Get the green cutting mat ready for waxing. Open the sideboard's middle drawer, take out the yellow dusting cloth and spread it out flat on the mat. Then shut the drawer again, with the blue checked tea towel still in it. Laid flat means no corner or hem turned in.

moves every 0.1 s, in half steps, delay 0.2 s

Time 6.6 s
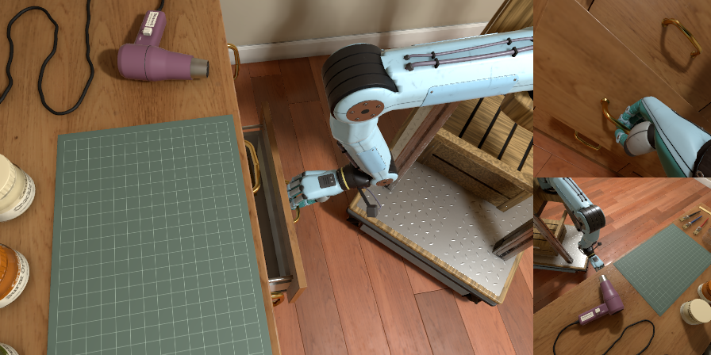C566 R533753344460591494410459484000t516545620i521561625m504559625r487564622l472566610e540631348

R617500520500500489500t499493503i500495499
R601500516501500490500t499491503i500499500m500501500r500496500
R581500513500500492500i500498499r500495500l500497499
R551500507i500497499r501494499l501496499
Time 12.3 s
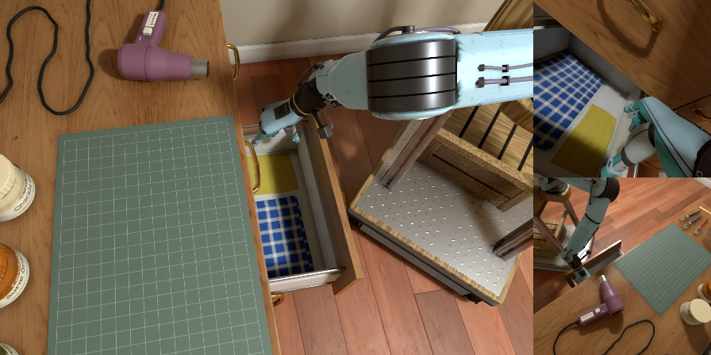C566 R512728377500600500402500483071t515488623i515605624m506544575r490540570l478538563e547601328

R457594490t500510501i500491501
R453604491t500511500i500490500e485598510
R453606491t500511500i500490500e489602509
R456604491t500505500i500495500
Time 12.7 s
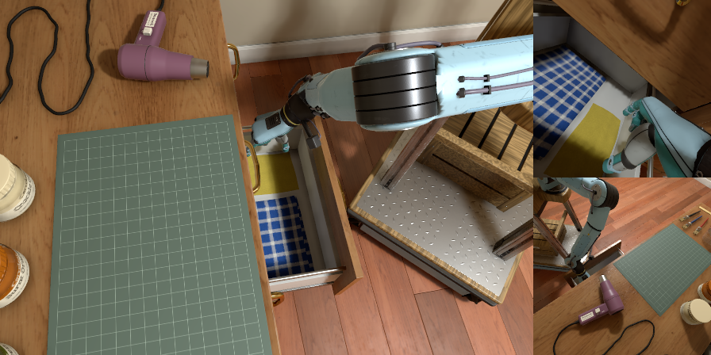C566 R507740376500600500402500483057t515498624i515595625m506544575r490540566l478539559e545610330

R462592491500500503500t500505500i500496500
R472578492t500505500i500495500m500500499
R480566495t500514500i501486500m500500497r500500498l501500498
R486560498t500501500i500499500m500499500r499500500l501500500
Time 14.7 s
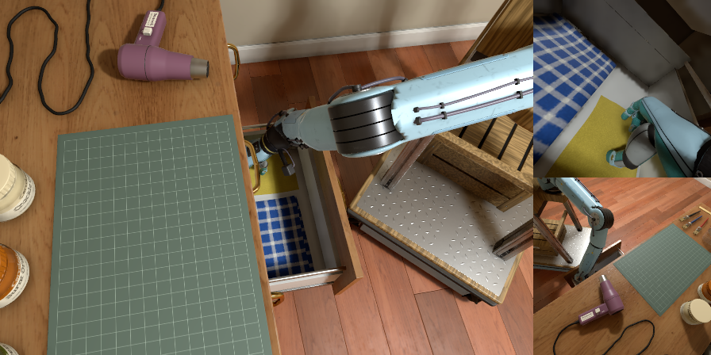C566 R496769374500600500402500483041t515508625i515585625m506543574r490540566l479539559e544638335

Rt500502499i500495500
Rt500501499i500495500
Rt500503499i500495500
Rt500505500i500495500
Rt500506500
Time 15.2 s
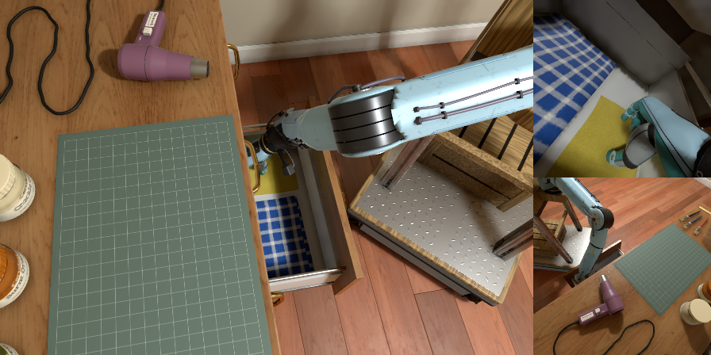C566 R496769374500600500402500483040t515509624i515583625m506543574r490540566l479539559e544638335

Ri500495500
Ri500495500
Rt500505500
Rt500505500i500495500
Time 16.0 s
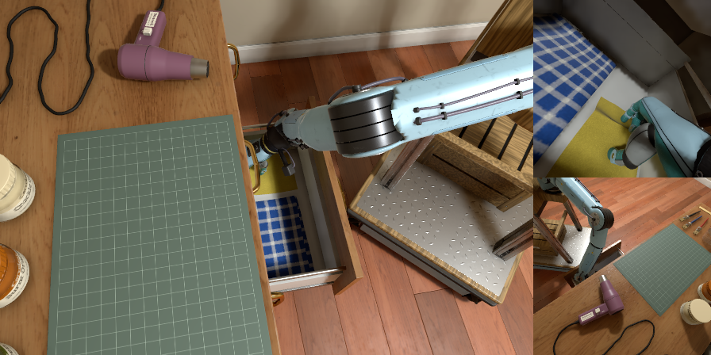C566 R497769374499600500402499483034t515512624i514579625m506543574r490540566l479539559e544638335

Rt500505500i500495500
Ri500495500
Rt500505500i500495500
Ri500494500
hold
Rt501504501i501494500
R504504501i501493500
Rt500504500
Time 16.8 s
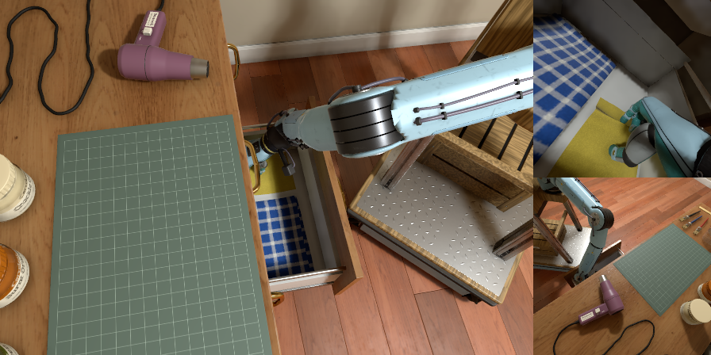C566 R496769374499600500402499483027t515518624i514576626m506543574r490540566l479539559e544638335

Rt500505500i500493500
Rt500506500i500493500
Ri500492500
Rt500506500i500491499m500501500
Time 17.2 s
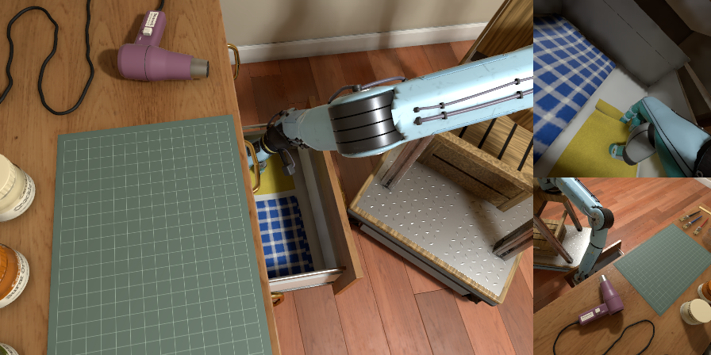C566 R496769374499600500402499483022t515520625i515571626m506543574r490540566l479539559e544638335

Rt500506500i501489499
Rt500506500i501489499
Rt500506499i501492499
Rt500507500i501493500
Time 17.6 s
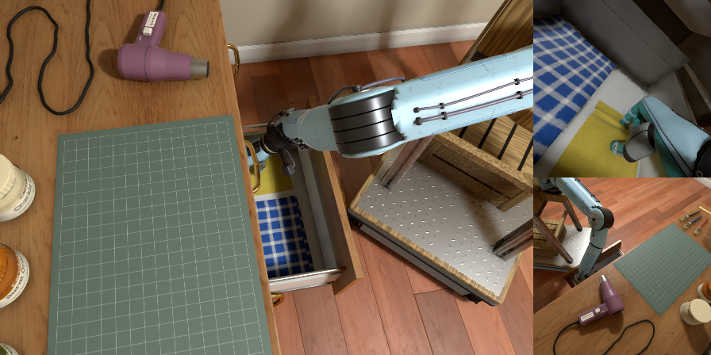C566 R496769374499600500402499483015t515525625i515567626m506543574r490540566l479539559e544638335

Ri501495500
Rt500507500i501494500
Rt500509499i501494499
Rt500511499i501494499
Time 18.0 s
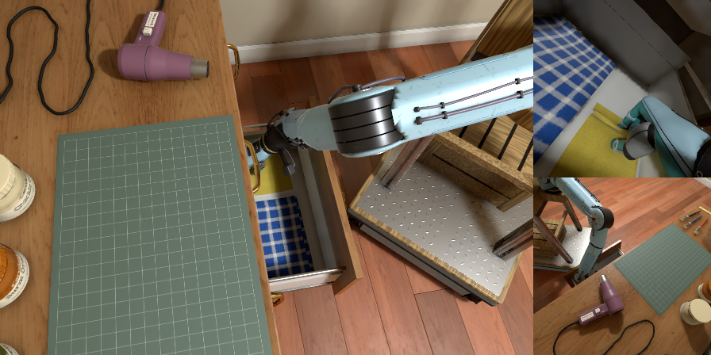C566 R497769374500600500402500483006t515528625i516555626m506544574r490540566l479539559e544638335

Rt500511499
Rt500510499i500497499
Rt500512498
Rt500512498
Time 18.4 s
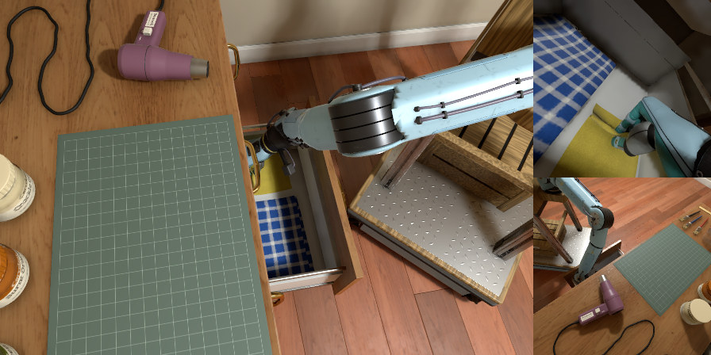C566 R497769374500600500402500483000t515532626i517549625m506544574r490540566l479539559e544638335

hold
Rt501517495i501491497m500500498r500500498l500500499
Rt502524491i503484493m500500497r500500497l501500497
Rt502525491i503482492m500500497r500500497
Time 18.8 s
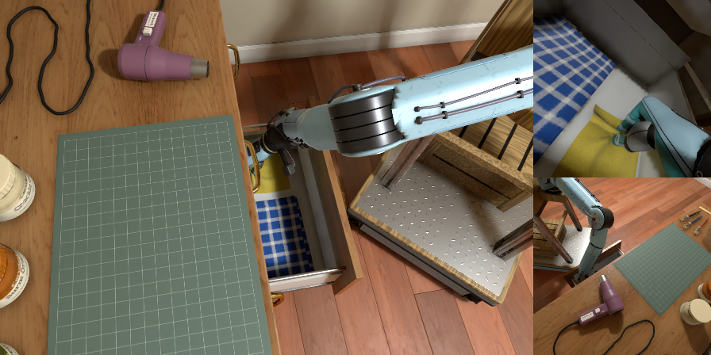C566 R497769374500600500402500483000t514535626i517550625m506544574r490540566l479539559e544638335

Rm500500497r500500497l501501497
Rm500500497r500500497
Rm500500497r500500497l500500498
Rm501500497r500500497l500500498
Rm501500497l500500498
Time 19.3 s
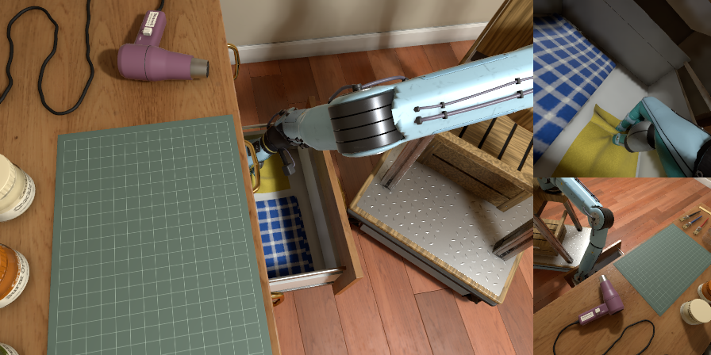C566 R497769374500600500402500483000t515536626i518549625m506544569r490540562l479540555e544638335

Rm500500497r500501497l500501498
Rm500500497l500501498
hold
Rm500501498r500501499l500501499
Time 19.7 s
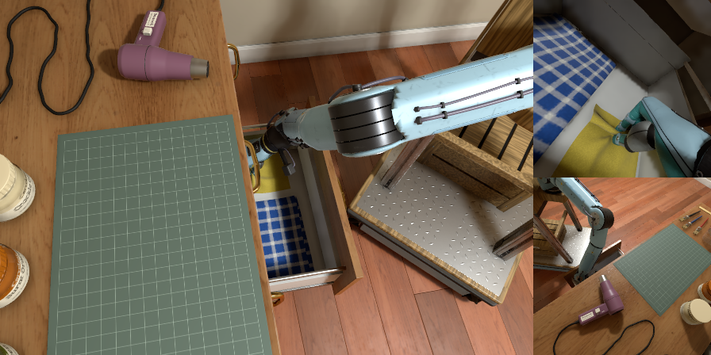C566 R497769374500600500402500483000t515536626i518549625m507544566r490540559l479540553e544638335

Rl500501499
Rr499501499
Rr499501499
Rr500501499
Rr500502499
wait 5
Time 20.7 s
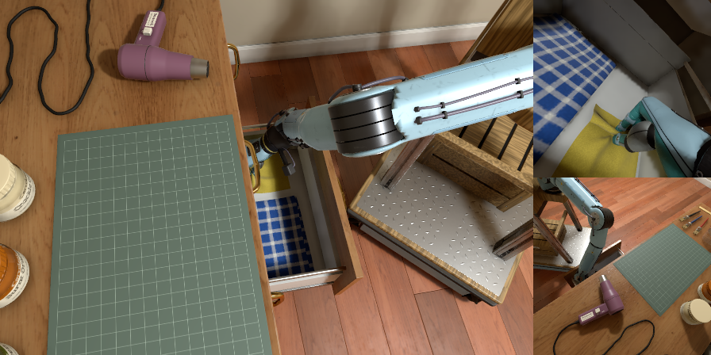C566 R497769374500600500402500483000t514536626i518549625m506545563r490543556l478542551e544638335

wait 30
R501498501
R501490501
R504472501t503524491e502482486
R510452501
R520430499
R530414501
R545398502
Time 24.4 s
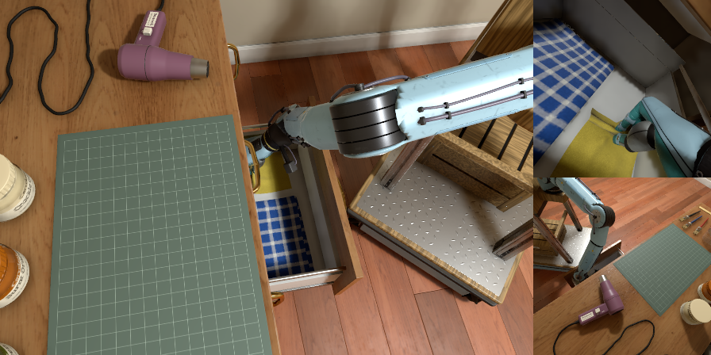C566 R497766374499600500402499483000t514537626i518549625m506545563r490543556l478542551e544635333

R555386500
R558380489e518392467
R553378479500502497500
R546380463500504497500
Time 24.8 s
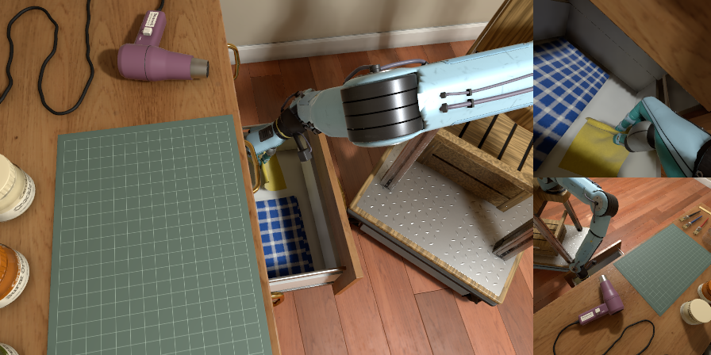C566 R505747374499600500402499483000t514537626i518549625m506545563r490543556l478542551e544620330

R534378452500508497500e548376452
R525382439500510500500e559376446
R521384432500510500500e569378444
R518386429500510500500e577378454
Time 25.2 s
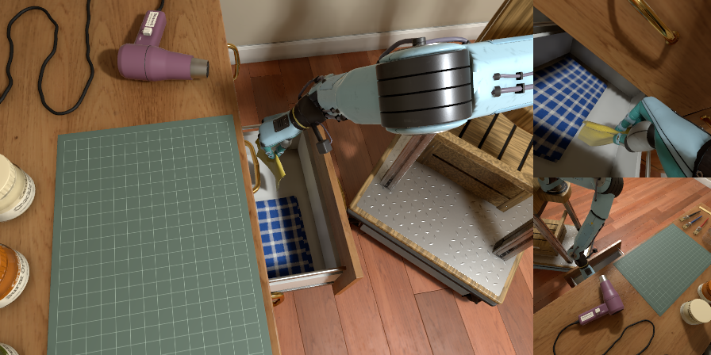C566 R512726367500600500401500486000t514537626i518549625m506545563r490543556l478542551e550600322

R518386429499510499500e584376461
R518386429499512499500
R518386429500512500500
R517388427500510500500
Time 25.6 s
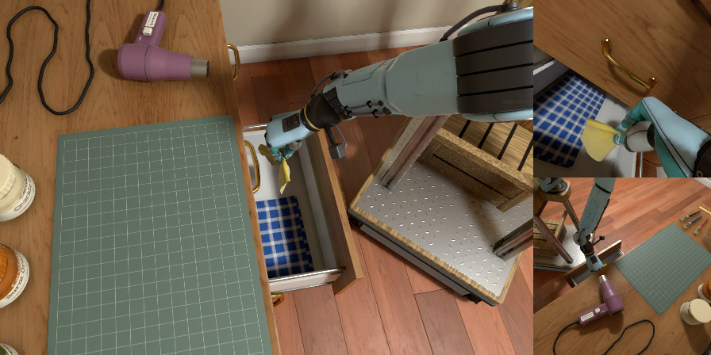C566 R515706355500600500400500492000t514537626i518549625m506545563r490543556l478542551e563579314

R516390425500510500500
R514390422
R515392420
R513392419501502499500
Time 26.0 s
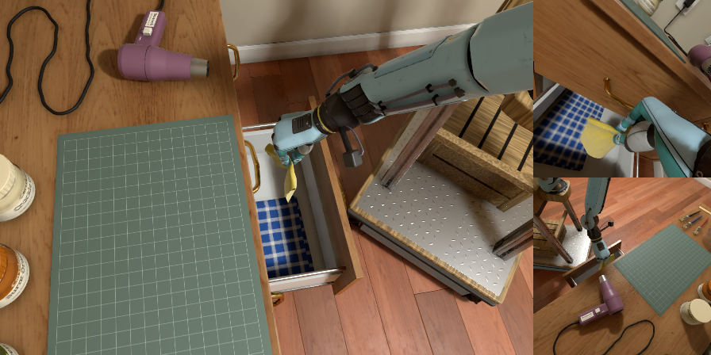C566 R518687342499600500400499499000t514537626i518549625m506545563r490543556l478542551e580558311

R512394418
R511394416
R510396413
R510396413
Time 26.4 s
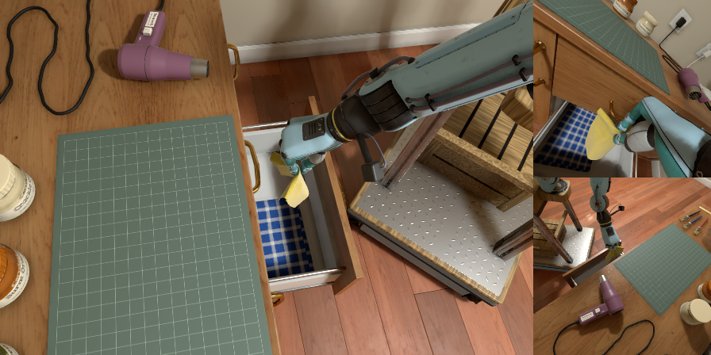C566 R520669328500600500400500500000t514537626i518549625m506545563r490543556l478542551e599542315

R509396415
R499392419500506500500
R487390427500512500500e543472538
R469388440500524500500
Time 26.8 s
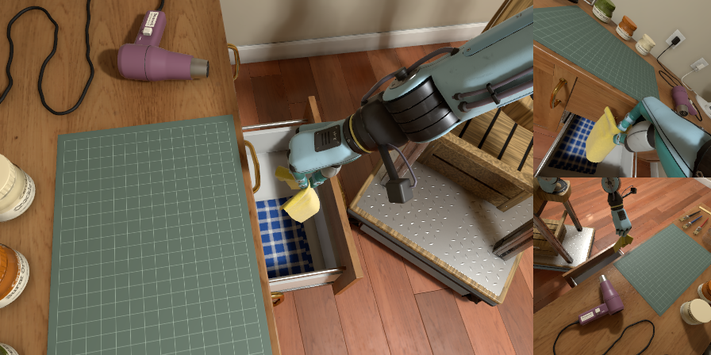C566 R521651313500600500400500500000t514537626i518549625m506545563r490543556l478542551e613531322

R456392456499530501500
R464424474499524501500
R481460488
R496488499500504500500
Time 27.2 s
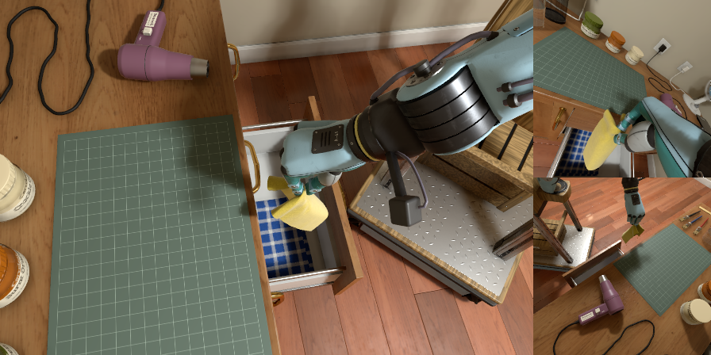C566 R517634303500600500401500512000t513538625i518550625m506545563r490543556l478542551e619528326

hold
hold
hold
hold
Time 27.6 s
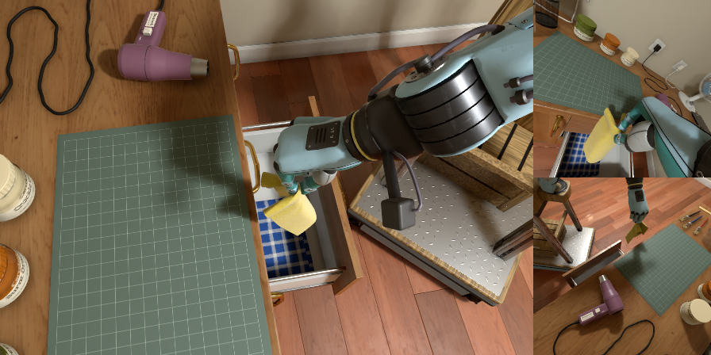C566 R514630302500600500402500517000t513538625i518550625m506545563r490543556l478542551e619528326

hold
hold
hold
hold
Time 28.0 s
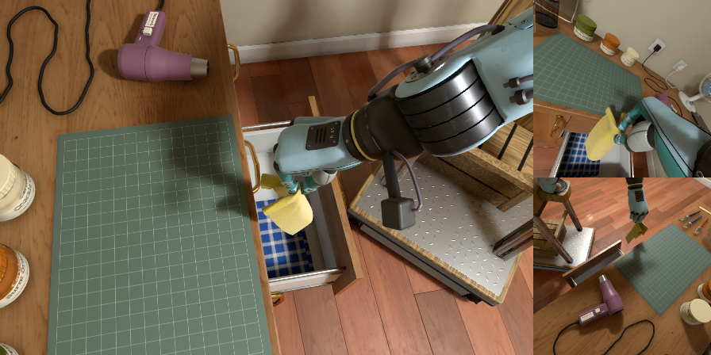C566 R514630302500600500402500517000t513538625i518550625m506545563r490543556l478542551e619528326

hold
hold
hold
hold
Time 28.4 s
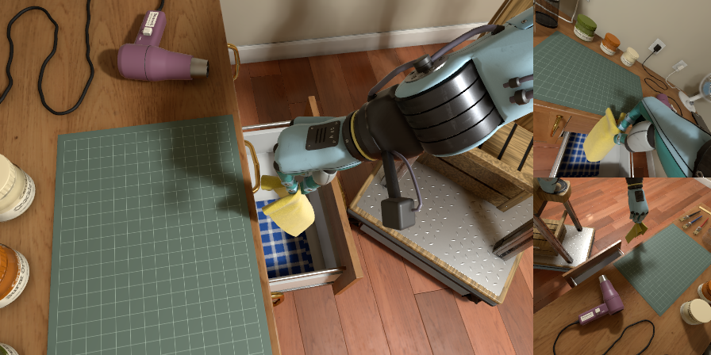C566 R514630302500600500402500517000t513538625i518550625m506545563r490543556l478542551e619528326

hold
hold
hold
hold
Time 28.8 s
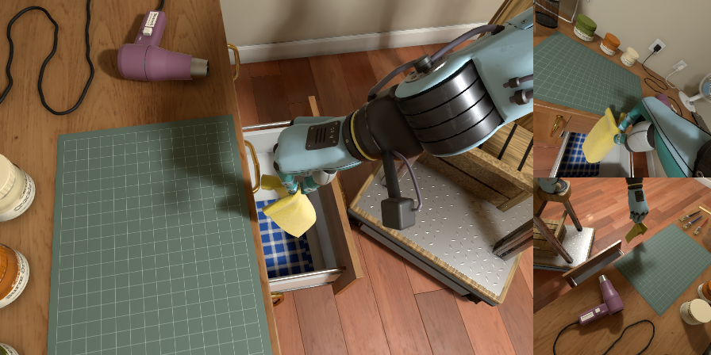C566 R514630302500600500402500517000t513538625i518550625m506545563r490543556l478542551e619528326

hold
hold
hold
hold
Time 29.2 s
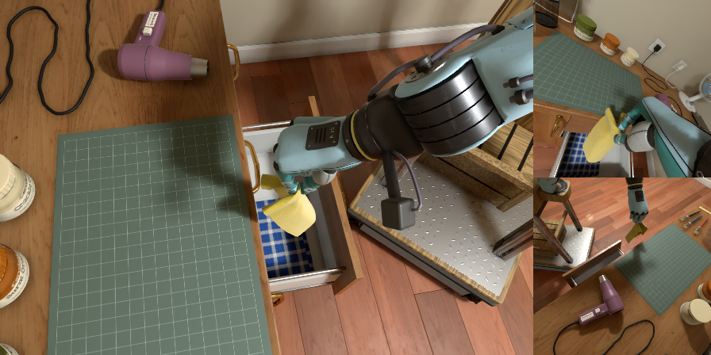C566 R514630302500600500402500517000t513538625i518550625m506545563r490543556l478542551e619528326

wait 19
R476504488500502500500
R450510474
R428516465500504500500
R427516467
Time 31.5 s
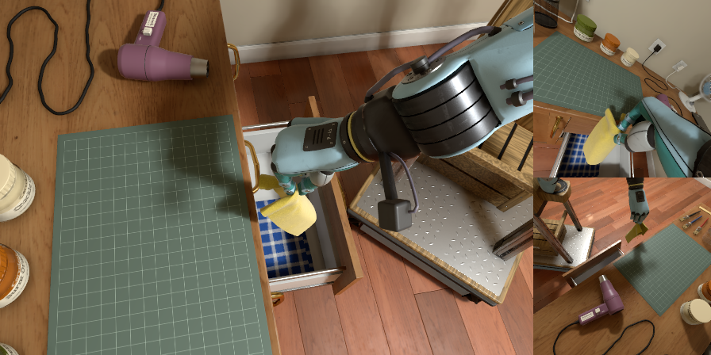C566 R512630301500600500402500518000t513538625i518550625m506545563r490543556l478542551e619528326

R431518473
R436518480
R440520485499502501500
R442520489
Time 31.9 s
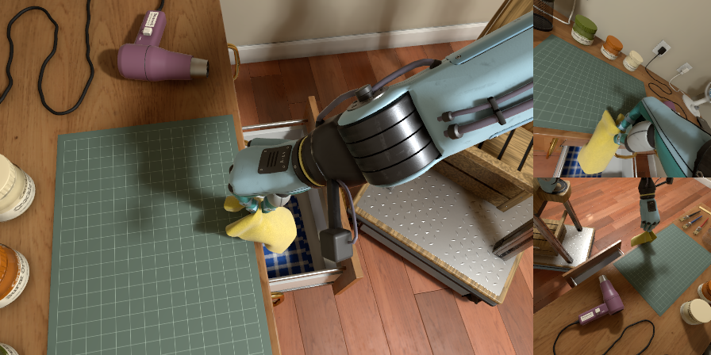C566 R499634295500600500402500519000t513538625i518550625m506545563r490543556l478542551e608535319

R443520490
R446520493
R463514492
hold
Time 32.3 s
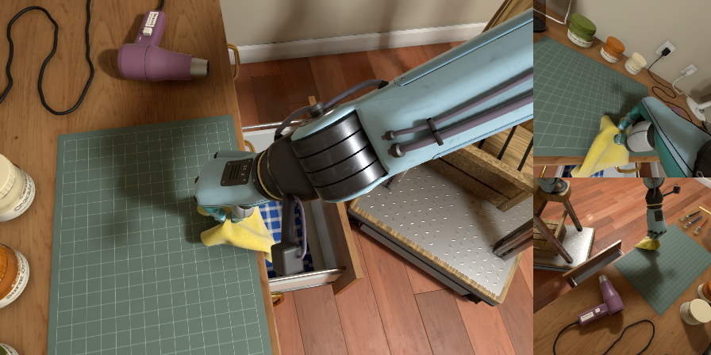C566 R489638293500600500402500520000t513538625i518550625m506545563r490543556l478542551e599541315

R497498500
R501496501
hold
hold
